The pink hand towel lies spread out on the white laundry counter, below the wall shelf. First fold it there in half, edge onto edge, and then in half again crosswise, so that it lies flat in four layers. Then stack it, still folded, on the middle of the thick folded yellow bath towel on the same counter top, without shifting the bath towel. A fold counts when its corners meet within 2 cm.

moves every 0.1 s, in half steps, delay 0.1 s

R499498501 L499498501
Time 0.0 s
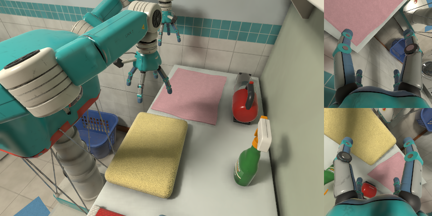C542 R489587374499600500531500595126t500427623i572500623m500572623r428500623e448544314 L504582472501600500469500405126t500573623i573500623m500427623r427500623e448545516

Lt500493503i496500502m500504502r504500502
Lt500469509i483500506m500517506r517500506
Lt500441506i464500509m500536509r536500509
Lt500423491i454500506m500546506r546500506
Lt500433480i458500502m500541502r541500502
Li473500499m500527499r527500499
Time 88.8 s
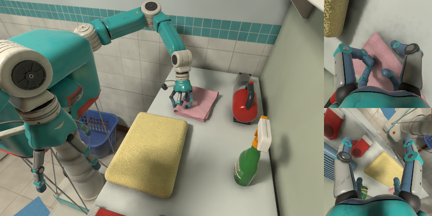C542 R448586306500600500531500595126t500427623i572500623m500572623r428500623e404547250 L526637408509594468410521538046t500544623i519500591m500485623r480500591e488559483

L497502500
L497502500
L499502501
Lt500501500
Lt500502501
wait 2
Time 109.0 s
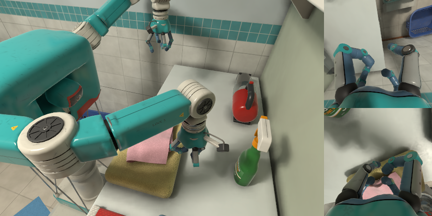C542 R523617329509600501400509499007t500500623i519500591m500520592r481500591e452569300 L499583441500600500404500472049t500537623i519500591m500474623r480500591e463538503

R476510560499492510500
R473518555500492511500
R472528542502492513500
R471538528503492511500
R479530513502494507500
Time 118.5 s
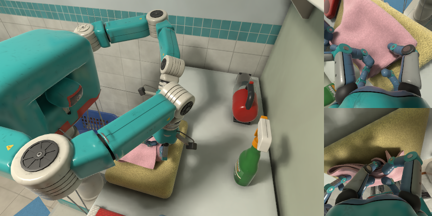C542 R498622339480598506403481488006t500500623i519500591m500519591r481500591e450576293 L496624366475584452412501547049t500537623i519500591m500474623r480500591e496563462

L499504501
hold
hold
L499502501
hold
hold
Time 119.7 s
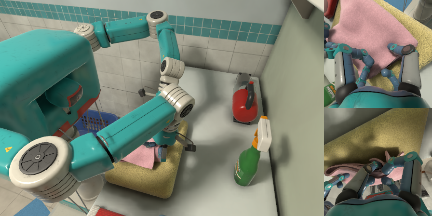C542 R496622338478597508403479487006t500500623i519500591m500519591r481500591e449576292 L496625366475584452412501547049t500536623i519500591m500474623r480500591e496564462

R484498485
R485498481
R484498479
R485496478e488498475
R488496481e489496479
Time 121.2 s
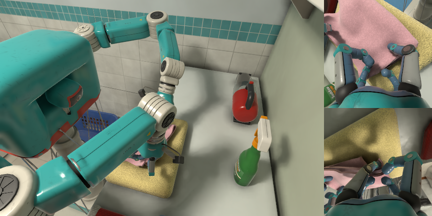C542 R490623326490599503401490488006t500500623i519500591m500519591r481500591e442576277 L496625366475584452412501547049t500537623i519500591m500474623r480500591e496564462

R489504465495500485500
R490504461
R492504459
R492504459
R495502459
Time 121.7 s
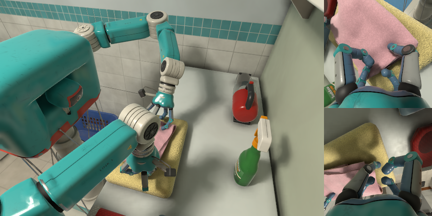C542 R488624317500600500401500488006t500500623i519500591m500519591r481500591e435577267 L496625366475584451412501547049t500536623i519500591m500474623r480500591e496564462

R503498462
R517492470
R529486481
R535484495
R536488506
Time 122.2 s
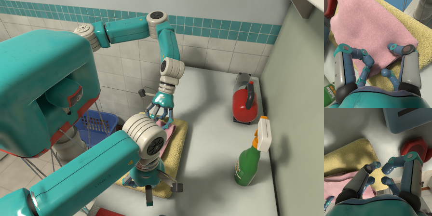C542 R492623307499600501401500488006t500500623i519500591m500519591r481500591e433576264 L496625366475584452412501547049t500536623i519500591m500474623r480500591e496564462

R535490519
R529494527e525490532
R522496535
R518498539
R515500539
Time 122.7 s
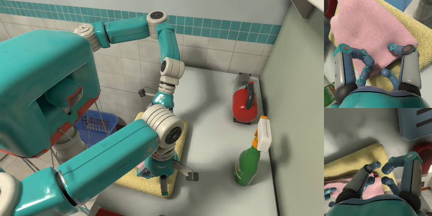C542 R500622313499600501401499488006t500500623i519500591m500519591r481500591e439574273 L496625366475584451412501547048t500536623i519500591m500474623r480500591e496564462

R515502539
R514502541
R511502541
R508504541
R508504541
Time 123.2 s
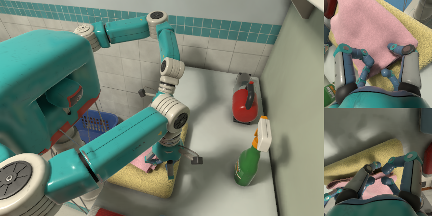C542 R504624325499600500401499488006t500500623i519500591m500519591r481500591e445575282 L496625366475584452412501547048t500536623i519500591m500474623r480500591e496564462

R508504541
R507504539
R505502524
hold
hold
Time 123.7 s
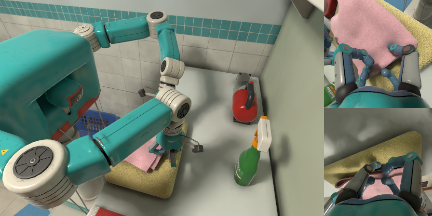C542 R506625334499600500401499488006t500500623i519500591m500519591r481500591e448576290 L496625366475584451412501547048t500536623i519500591m500474623r480500591e496564462

hold
R496498502
R492504500499500499500
R487512502
R489512503
R493506502
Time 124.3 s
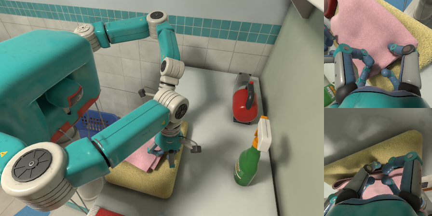C542 R505626334500600500401500488006t500500623i519500591m500519591r481500591e448577289 L496625366475584451412501547048t500536623i519500591m500474623r480500591e496564462

R496502502
R496502502t500499500
R496502502500500500500
R494500500
R492500503t500499501
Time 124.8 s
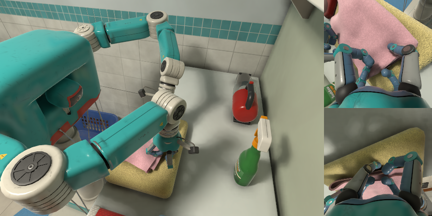C542 R504628334500600500401500488005t500501623i519500591m500519591r481500591e448578288 L496625366475584451412501547048t500536623i519500591m500474623r480500591e496564462

R489500503
R487500505t500499501
R487500505
R487500505500500500500
R487500505
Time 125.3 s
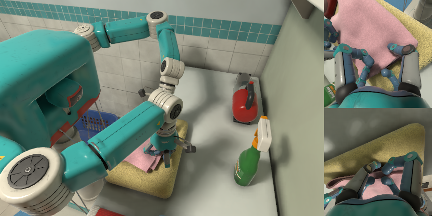C542 R502627335501600500401501488006t500500623i519500591m500519591r481500591e447578287 L496625366475584451412501547048t500536623i519500591m500474623r480500591e496564462

R489500503
R489500503
R487500505
R487500505
hold
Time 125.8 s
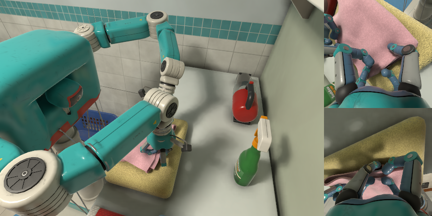C542 R500627335501600500401501489006t500500623i519500591m500519591r481500591e447578285 L496625366475584451412501547048t500536623i519500591m500474623r480500591e496564462

hold
hold
R493498502
R489496503500500503500
R487492505
R487488505t500501500
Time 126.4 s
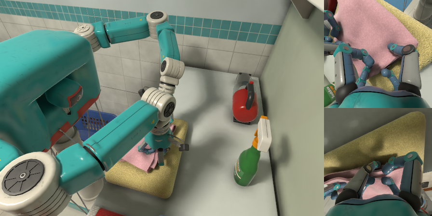C542 R498627336500600500401500489007t500499624i519500591m500519591r481500591e446578285 L496625366475584451412501547048t500536623i519500591m500474623r480500591e496564462

R487488505
R487490505t500501499
R486490503t500501499
R487488502
R487488502
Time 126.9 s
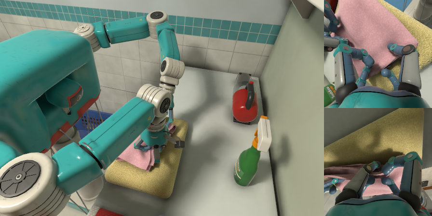C542 R494625337500600500401500489007t500500623i519500591m500519591r481500591e446577283 L496625366475584451412501547048t500536623i519500591m500474623r480500591e496564462

R490490502t500501499
R493492502
hold
hold
hold
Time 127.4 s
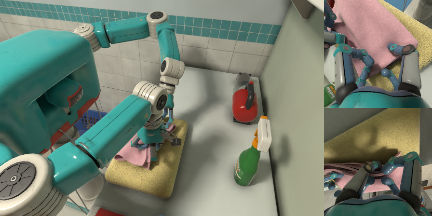C542 R492623337500600500401500489006t500500623i519500591m500519591r481500591e445576283 L496625366475584452412501547048t500536623i519500591m500475623r480500591e496564462

Rt500501500
R507502498
R522508494501500499500
R535510489
R541506489
R539494493t500499500
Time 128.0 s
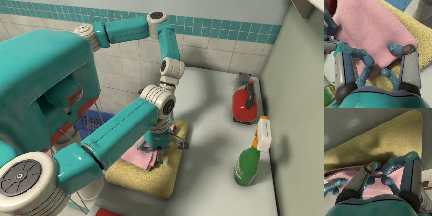C542 R498625336500600501401500489005t500501623i519500591m500519591r481500591e446577284 L496625366475584452412501547048t500536623i519500591m500475623r480500591e496564462

R535482500
R526472508 L500492503
R513462515 L503478508
R496462521 L508470515
R481470526 L515468519
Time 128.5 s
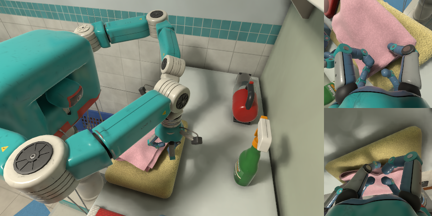C542 R505619337500600501401500489006t500500623i519500591m500519591r481500591e449574291 L497622367475584452412501547049t500537623i519500591m500474623r480500591e495563462

R471484528 L519474523
R468496525 L523480525
R475502518 L525484526
R487500507 L523488525
L513492515
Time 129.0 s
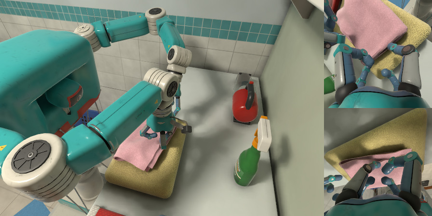C542 R499617343500600500401500489006t500500623i519500591m500519591r481500591e449573291 L503617374475584452412501547049t500537623i519500591m500474623r480500591e494562468

hold
hold
L500494503
R496496502 L503492506
hold
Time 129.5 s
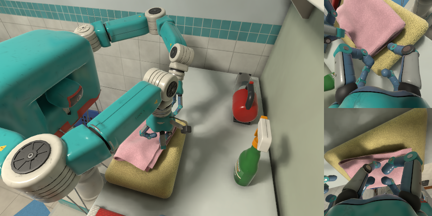C542 R499617343500600500401500489006t500500623i519500591m500519591r481500591e449573291 L505617375475584452412501547049t500537623i519500591m500474623r480500591e494562469

hold
hold
R491504497500500506500
R484510493503500511500
R481514493503500514500
R484516493503500511500
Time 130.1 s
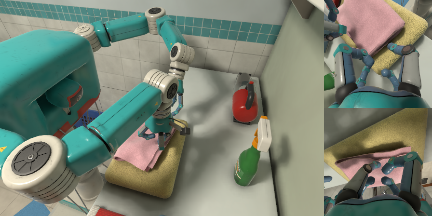C542 R497619343496600501401496488006t500500623i519500591m500519591r481500591e449574290 L505616376475584452412501547049t500537623i519500591m500474623r480500591e494562469

R489518498502500507500
R491516497
R494510500
hold
hold
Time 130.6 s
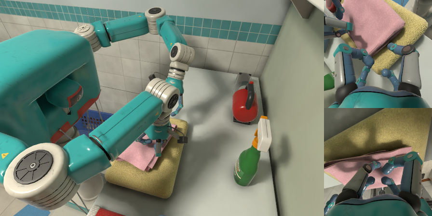C542 R494623342490599503401490488007t500500623i519500591m500519591r481500591e448578289 L505616376475584452412501547049t500537623i519500591m500474623r480500591e494562469

hold
Rt500501500
R499500501
R499502501501500499500
R497502500
R499502499t500500501
R497502500
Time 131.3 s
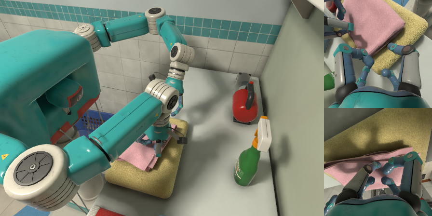C542 R494624342491599503401491488005t500501623i519500591m500519591r481500591e448578289 L505616376475584452412501547049t500537623i519500591m500474623r480500591e494562469

R500502500t500499501
R506500497
R513500495
R520500494t500497501
R525500491t500496501
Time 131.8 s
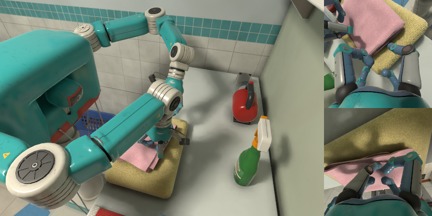C542 R496624341490599504401491488003t500503622i519500591m500519591r481500591e448578290 L505616376475584452412501547049t500537623i519500591m500474623r480500591e494562469

R527500489t500495502
R528500491t500494503
R529500489t500494503
R529500489t500494503
R527500492
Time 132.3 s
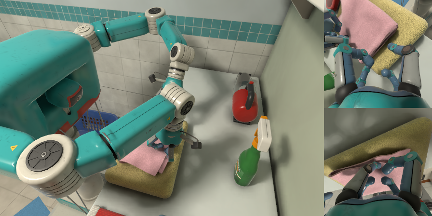C542 R505625338490599504401491488005t500501622i519500591m500519591r481500591e450578294 L505616376475584452412501547049t500537623i519500591m500474623r480500591e494562469

R522500494t500495503
R518500492
R511500494t500494503
hold
Rt500494503
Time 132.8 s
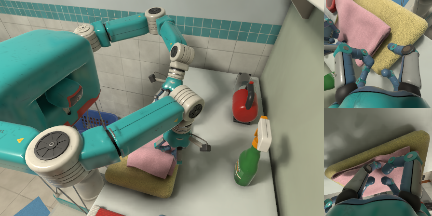C542 R509625337490599504401491488005t500501622i519500591m500519591r481500591e451577299 L505616376475584452412501547049t500537623i519500591m500474623r480500591e494562469

hold
R500500500t500494504
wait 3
R500500500
R503502500t500493503
R506502500
R507502498
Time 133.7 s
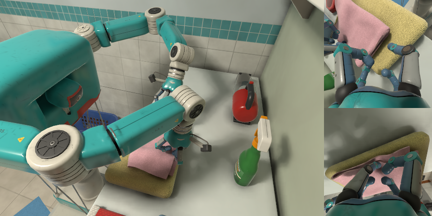C542 R510625337490599503401491488005t500501623i519500591m500519591r481500591e452577300 L505616376475584452412501547049t500537623i519500591m500474623r480500591e494562469

R508502497t500492504
R508502497
R506500497
Rt500491504
hold
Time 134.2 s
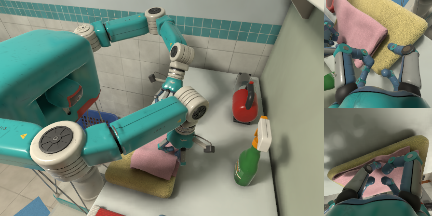C542 R512625336490599503401491488005t500501623i519500591m500519591r481500591e452576302 L505616376475584452412501547049t500537623i519500591m500474623r480500591e494562469

R500502500t500491504
hold
R500492500t500492505
R499476501
R508468500499498499500 L498498493
R524474498497498492500 L494498480
R533490500497500489500t500501499 L491500469
